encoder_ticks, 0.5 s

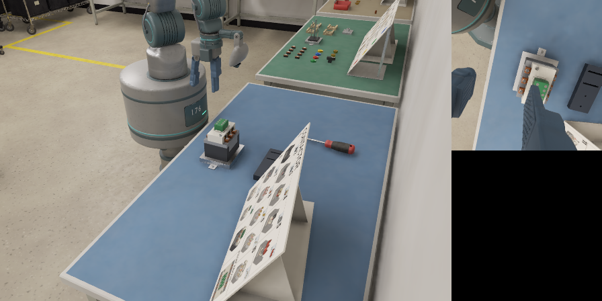R joints 24 3 137 0 39 59, 341 -137 238, 2 0 -100, 99 11 2, 60. Torso joints 270. Base. Camera 954 -1009 732, -45 69 -57, 84 54 -2
2322,2084,3605,2053,2488,2720,60,270,0,0,2048

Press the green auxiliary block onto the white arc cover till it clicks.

done
